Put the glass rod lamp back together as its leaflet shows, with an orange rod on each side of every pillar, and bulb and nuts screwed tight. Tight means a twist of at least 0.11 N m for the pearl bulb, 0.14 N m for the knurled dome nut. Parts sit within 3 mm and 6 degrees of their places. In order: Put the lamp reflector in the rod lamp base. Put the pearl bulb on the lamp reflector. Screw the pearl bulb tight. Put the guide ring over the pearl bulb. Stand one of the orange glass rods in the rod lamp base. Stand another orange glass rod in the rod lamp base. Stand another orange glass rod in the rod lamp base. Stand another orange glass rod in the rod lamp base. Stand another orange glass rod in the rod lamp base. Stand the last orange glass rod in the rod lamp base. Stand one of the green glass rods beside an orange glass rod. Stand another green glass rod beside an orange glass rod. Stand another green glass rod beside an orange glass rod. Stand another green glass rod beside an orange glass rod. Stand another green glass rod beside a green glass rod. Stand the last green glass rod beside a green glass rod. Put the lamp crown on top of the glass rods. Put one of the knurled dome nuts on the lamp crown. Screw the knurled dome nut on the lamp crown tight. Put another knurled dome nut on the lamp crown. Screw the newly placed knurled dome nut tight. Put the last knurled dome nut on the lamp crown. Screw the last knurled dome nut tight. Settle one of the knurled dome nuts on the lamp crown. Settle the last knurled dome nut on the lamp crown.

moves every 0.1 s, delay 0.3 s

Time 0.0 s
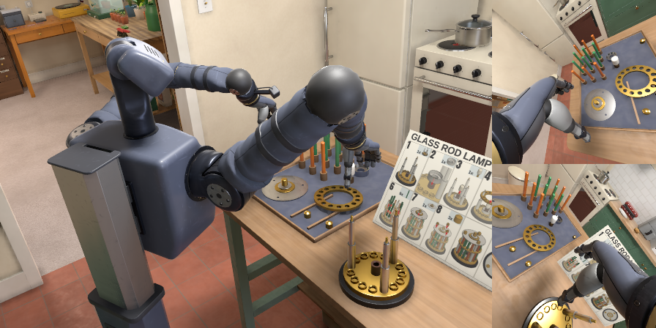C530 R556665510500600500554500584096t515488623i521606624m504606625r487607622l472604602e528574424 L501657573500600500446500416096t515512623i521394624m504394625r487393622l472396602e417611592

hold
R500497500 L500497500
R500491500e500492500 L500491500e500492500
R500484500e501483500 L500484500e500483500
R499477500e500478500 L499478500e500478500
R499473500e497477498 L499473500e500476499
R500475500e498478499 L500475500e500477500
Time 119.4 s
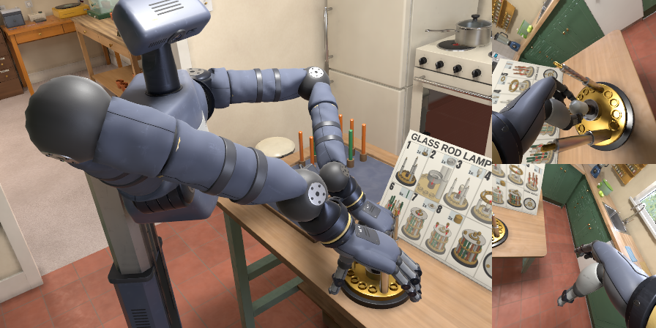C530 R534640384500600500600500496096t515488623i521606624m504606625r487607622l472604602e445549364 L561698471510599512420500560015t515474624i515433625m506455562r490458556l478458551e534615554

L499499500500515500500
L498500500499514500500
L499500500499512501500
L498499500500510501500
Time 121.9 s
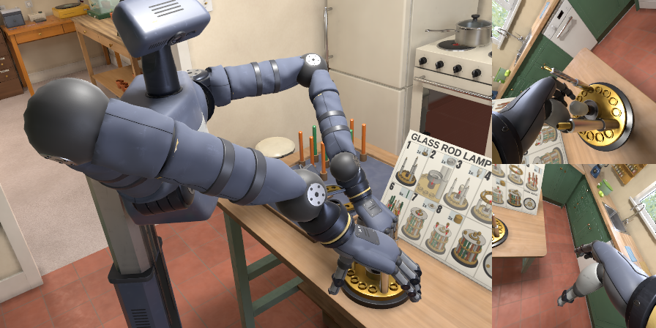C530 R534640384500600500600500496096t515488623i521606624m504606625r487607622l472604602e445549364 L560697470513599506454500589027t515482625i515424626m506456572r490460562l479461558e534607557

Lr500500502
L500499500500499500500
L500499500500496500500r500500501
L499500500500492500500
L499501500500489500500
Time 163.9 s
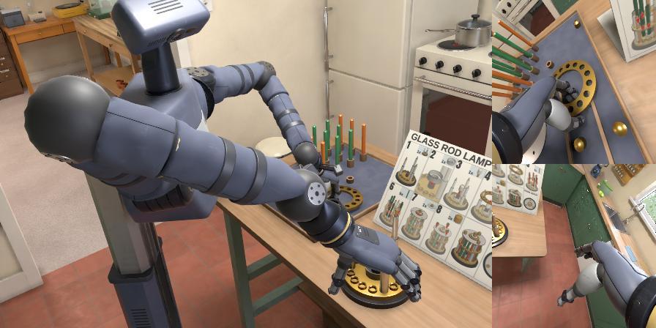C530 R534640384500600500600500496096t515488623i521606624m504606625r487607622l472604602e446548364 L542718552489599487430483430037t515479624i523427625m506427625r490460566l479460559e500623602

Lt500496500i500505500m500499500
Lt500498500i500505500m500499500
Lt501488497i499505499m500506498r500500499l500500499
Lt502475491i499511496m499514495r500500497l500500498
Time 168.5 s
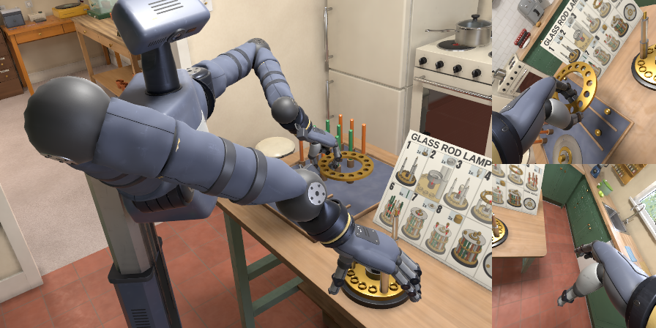C530 R534640384500600500600500496096t515488623i521606624m504606625r487607622l472604602e446549364 L539673533499600504401499489024t516472624i524433625m507433626r489458556l478458551e498605606

L501492485499513500500
L502492484499513500500
L503493484500513499500
L503493483500512499500
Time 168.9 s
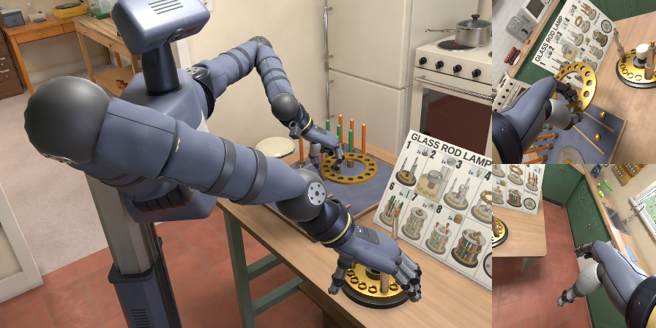C530 R534640384500600500600500496096t515488623i521606624m504606625r487607622l472604602e446549364 L539670527500600505400499508024t516472624i524433625m507434626r489458556l478458551e500604605

L504494483500512500500
L504494484500513500500
L505495484499513500500
L505495484499513500500e507493493
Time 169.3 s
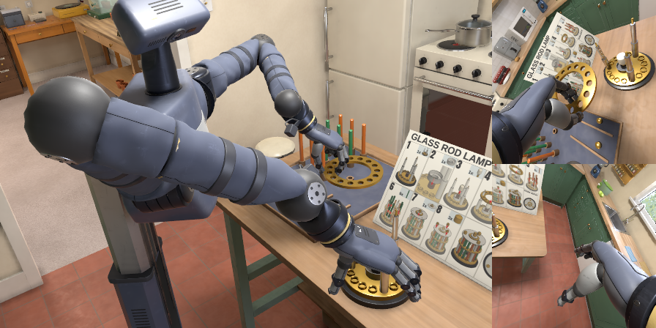C530 R534640384500600500600500496096t515488623i521606624m504606625r487607622l472604602e446549364 L541667520500600504404499527024t516472624i524433625m507434626r489458556l478458551e503602603

L505496483500513499500
L505497482500512499500
L505498482499512500500
L506498482499513500500
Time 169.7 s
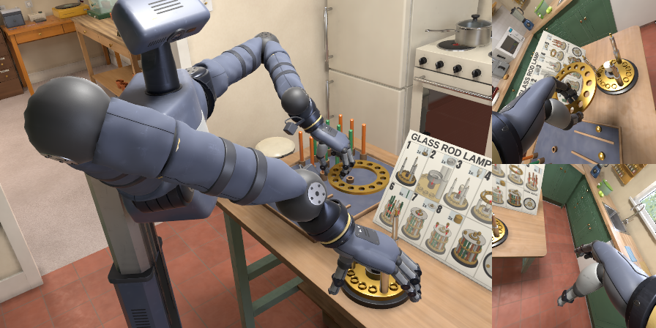C530 R534640384500600500600500496096t515488623i521606624m504606625r487607622l472604602e446548364 L543665513501600504411499545024t516472624i524433625m507434626r489458556l478458551e507599600

L506499482499513500500
L506499482500512499500
L507500483500511499500
L507500483499511500500
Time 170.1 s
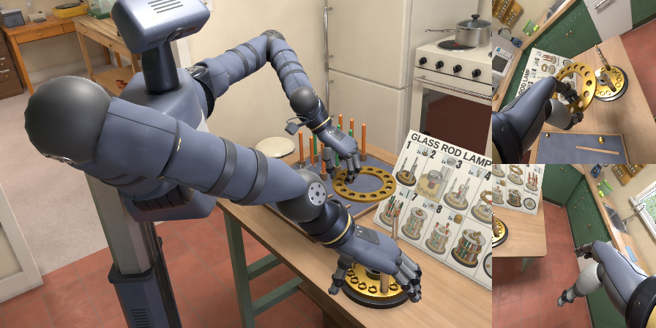C530 R534640384500600500600500496096t515488623i521606624m504606625r487607622l472604602e446548364 L546664505501600504421499562024t516472624i524433625m507434626r489458556l478458551e511598595

L506501483499511500500
L505501483499511499500
L505500482500511500500t502468487
L507500482500511500500e510494484
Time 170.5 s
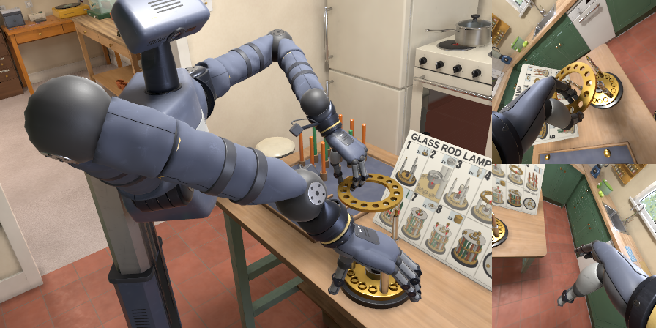C530 R534640384500600500600500496096t515488623i521606624m504606625r487607622l472604602e446548364 L549665497502600503433499574024t517472624i524433625m507434626r489458556l478458551e516597590

Re498502502 L507500484499509499500
L504501487499508500500
L502505490499506500500
L501512493500504500500
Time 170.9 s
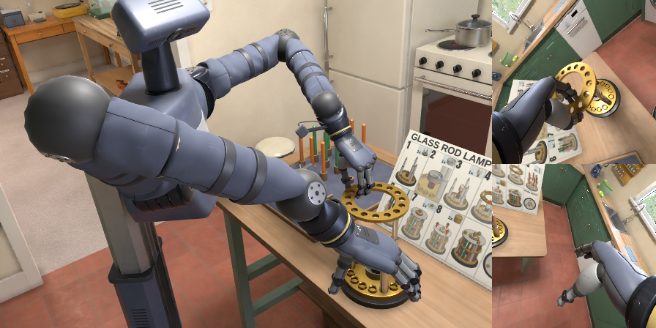C530 R534641384500600500600500496096t515488623i521606624m504606625r487607622l472604602e445549364 L552666489503600503446499584024t516472624i524433625m507434626r489458556l478458551e521596584

L501511496
L500509498
L500505500
hold
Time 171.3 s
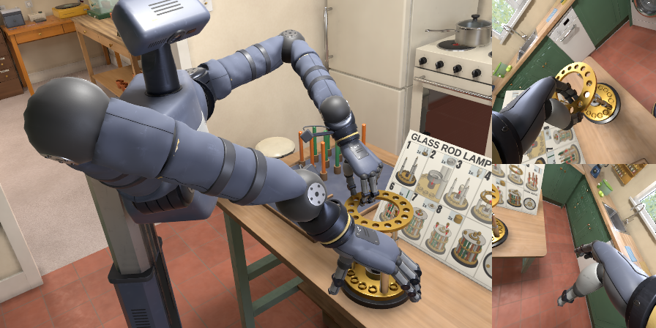C530 R534640384500600500600500496096t515488623i521606624m504606625r487607622l472604602e445549364 L553669485503600503453499588024t516472624i524433625m507434626r489458556l478458551e524597580

hold
hold
hold
L500501500499501500500
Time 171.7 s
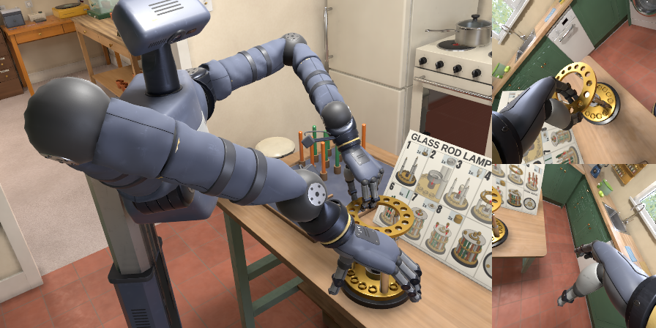C530 R534640384500600500600500496096t515488623i521606624m504606625r487607622l472604602e445549364 L553671485503600503453499588024t516472624i524433625m507434626r489458556l478458551e524598580

L501502500498502500500
L501503500
L500504500498501499500
L499505499
L499505499499501500500
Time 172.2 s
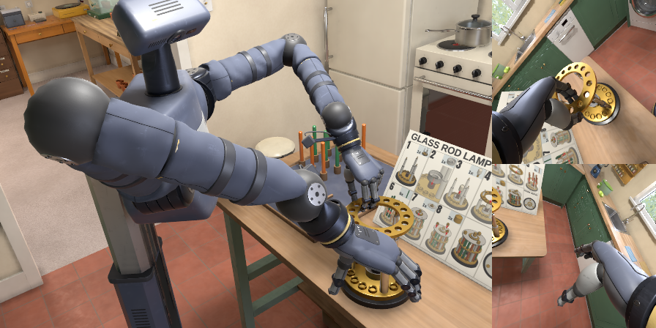C530 R534640384500600500600500496096t515488623i521606624m504606625r487607622l472604602e445549364 L554671485503600501455500589024t516472624i524433625m507434626r489458556l478458551e524599580

L500505499
L499505500
L499506501
L499505501
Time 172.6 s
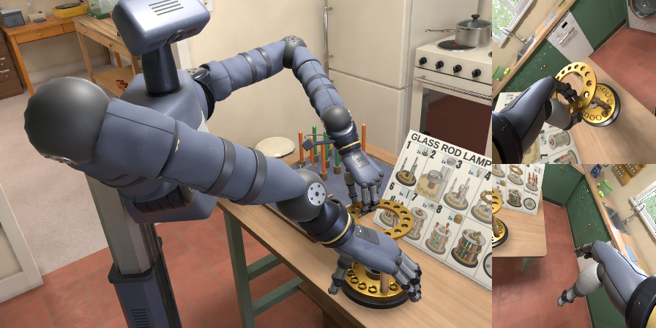C530 R534640384500600500600500496096t515488623i521606624m504606625r487607622l472604602e445549364 L553674485503600500456501590024t516472624i524433625m507434626r489458556l478458551e524601580

L500503500
hold
hold
hold
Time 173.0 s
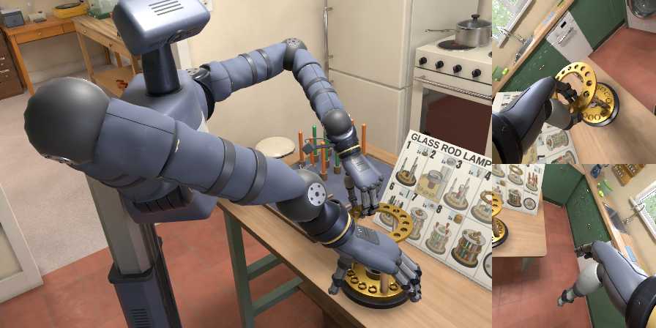C530 R534640384500600500600500496096t515488623i521606624m504606625r487607622l472604602e445549364 L553676485503600500456501590024t516472624i524433625m507434626r489458556l478458551e524602580

hold
L500501500
L500502501
L500503500
L500504500
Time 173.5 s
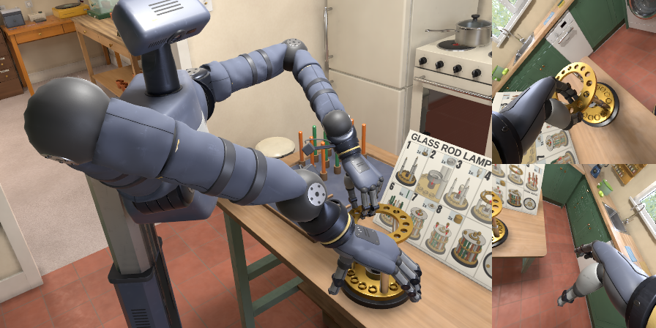C530 R534640384500600500600500496096t515488623i521606624m504606625r487607622l472604602e445549364 L553677485503600500456501590024t516472624i524433625m507434626r489458556l478458551e524602580

L500504500
L500503500
L500502500
L500502500
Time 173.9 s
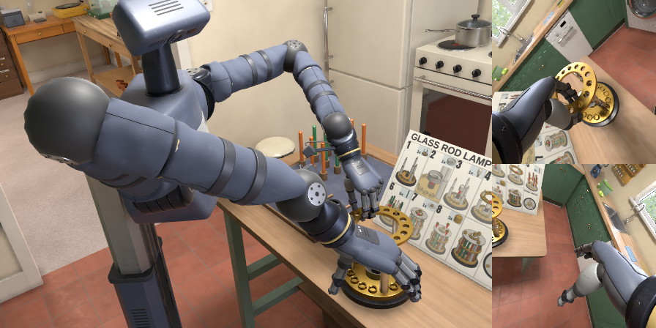C530 R534640384500600500600500496096t515488623i521606624m504606625r487607622l472604602e445549364 L553678485503600500456501590024t516472624i524433625m507434626r489458556l478458551e524603580

L500502501
L500502501
hold
hold
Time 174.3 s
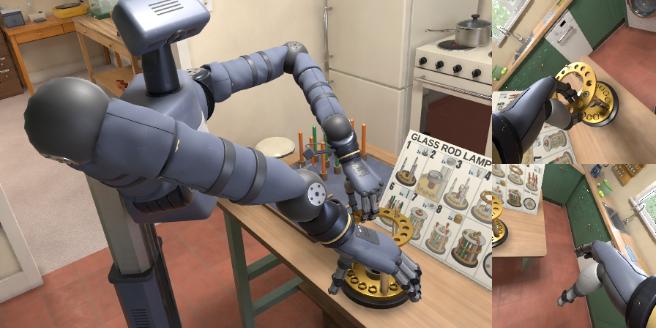C530 R534640384500600500600500496096t515488623i521606624m504606625r487607622l472604602e445549364 L553680485503600500456501590024t516472624i524433625m507434626r489458556l478458551e524604580

Lt502469488m499518491
hold
hold
L499503500
L499506500
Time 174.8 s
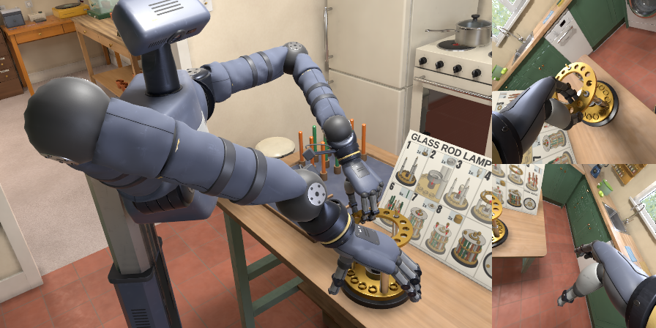C530 R534640384500600500600500496096t515488623i521606624m504606625r487607622l472604602e445549364 L554680485503600500456501590024t516472624i524433625m507434626r489458556l478458551e524605580

L499508501
L499508501
L500508501
L500508500
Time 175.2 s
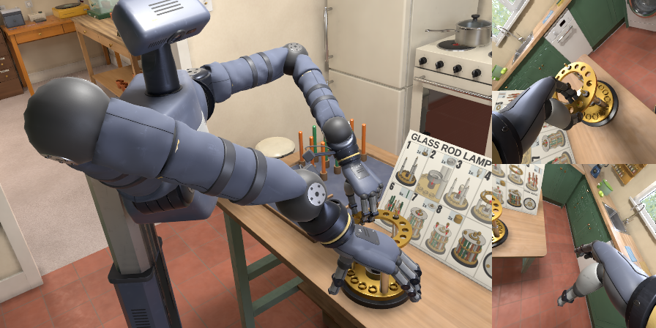C530 R534640384500600500600500496096t515488623i521606624m504606625r487607622l472604602e445549364 L553682485503600500456501590024t516472624i524433625m508434625r489458556l478458551e524606580

L500509499
L500509499
L499508500
L498508500
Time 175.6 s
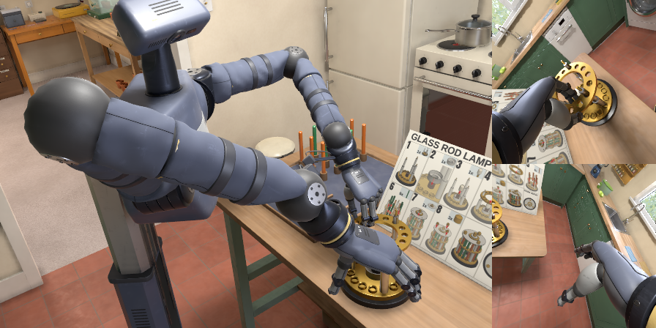C530 R534640384500600500600500496096t515488623i521606624m504606625r487607622l472604602e445549364 L553685485503600500456501590024t516472624i524433625m508434625r489458556l478458551e524608580

L499508499
L500508499
L500508500
L499508501
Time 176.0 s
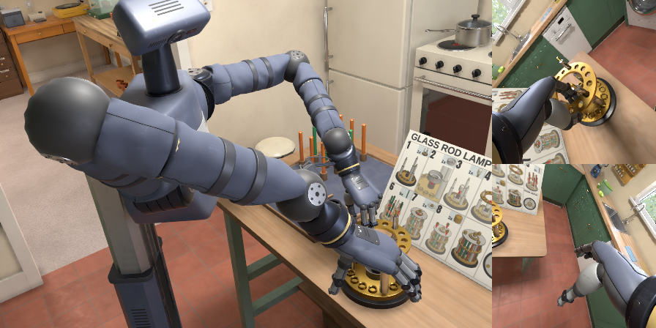C530 R534640384500600500600500496096t515488623i521606624m504606625r487607622l472604602e445549364 L553690485503600500456501590024t516472624i524433625m508434625r489458556l478458551e525611579

L499508501
L499507500
L499504500
hold
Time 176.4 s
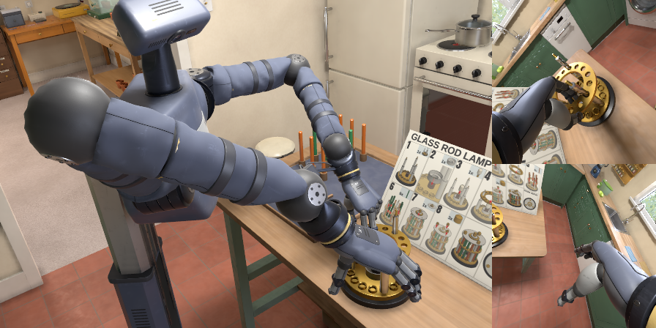C530 R534640384500600500600500496096t515488623i521606624m504606625r487607622l472604602e445549364 L553694485503600500456501590023t516472624i524433625m508434625r489458556l478458551e525614578

hold
hold
hold
L500500500
L501500500
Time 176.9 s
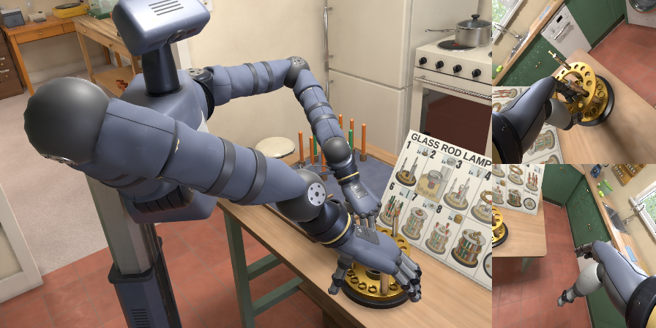C530 R534640384500600500600500496096t515488623i521606624m504606625r487607622l472604602e445549364 L553695485503600500456501590023t516472624i524433625m508434625r489458556l478458551e525615578

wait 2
L501501500t502476492i499514496m498514494
Lt501492498i500505499m499505498
L500501500t500501500i500499500m500499500
Lt500502500i499497500m501498500
Lt500502500i499496500m501497500
Lt500503500i500496500m500496500
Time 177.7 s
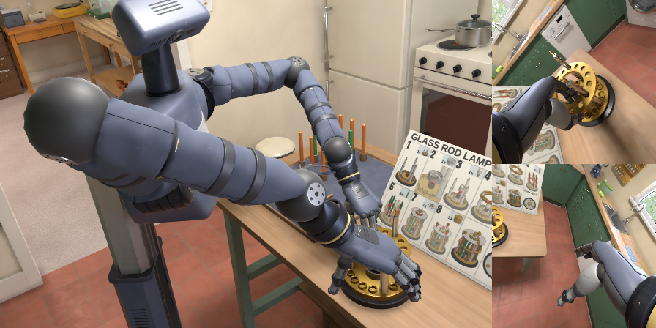C530 R534640384500600500600500496096t515488623i521606624m504606625r487607622l472604602e445549364 L553695485503600500456501590025t516474624i524433625m507434625r489458556l478458551e525615578

Lt500507500i500494500m499493500r500500503l501502503
Lt499506500i500496500r500501504l500501503
Lt499503500i500498500m499497500r501502507l501502505
Lr500500504l500501502
